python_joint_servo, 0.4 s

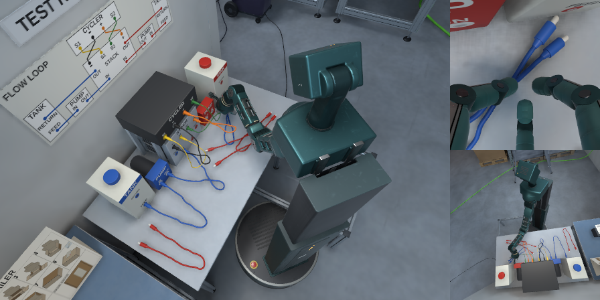R joints -4 30 80 26 -88 89, 627 48 872, 38 -21 -90, -3 -98 22, 19, tips 0 -18 152, 16 9 152, -16 9 152. Torso joints 685. Base. Camera -275 332 2055, 49 -13 -86, -36 -93 -6
arm.servo_j([-0.063, 0.522, 1.393, 0.458, -1.533, 1.560])
arm.gripper.move(0.019)
arm.move_thumb(0.000, -0.018, 0.152)
arm.move_index(0.016, 0.009, 0.152)
arm.move_middle(-0.016, 0.009, 0.152)
torso.move(0.685)
base.move(0.000, 0.000, 0.000)

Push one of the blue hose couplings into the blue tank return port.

arm.servo_j([-0.065, 0.518, 1.289, 0.471, -1.434, 1.499])
arm.gripper.move(0.020)
arm.move_middle(-0.016, 0.010, 0.152)
